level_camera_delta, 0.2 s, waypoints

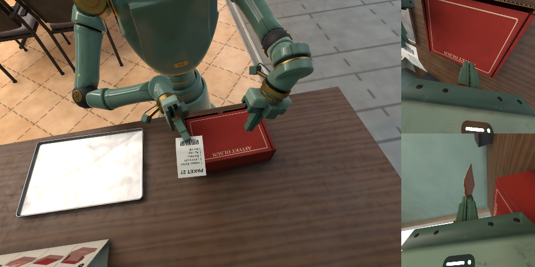R -66 519 286, 45 1 -90, 0 100 1, 0. L 118 522 323, -32 93 -18, 93 34 16, 1. Base. Camera 1482, -4 86 50, 100 5 0

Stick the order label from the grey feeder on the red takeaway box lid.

R527499539499503500501 L500500500500500500505 B500500500
